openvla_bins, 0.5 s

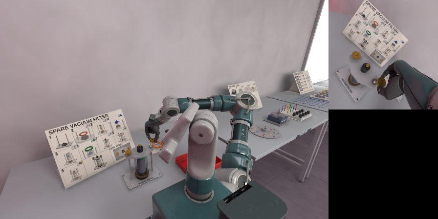R -59 149 846, 1 93 36, -77 -22 60, 12, tips 15 28 124, 16 67 125, 6 44 68, -10 40 60, -21 39 54. Base. Camera 657, -2 -93 -37

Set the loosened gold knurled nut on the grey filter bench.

166 175 164 128 161 140 0 128 122 130 127 135 130 128 129 125 128 129 127 127 129 126 128 128 128
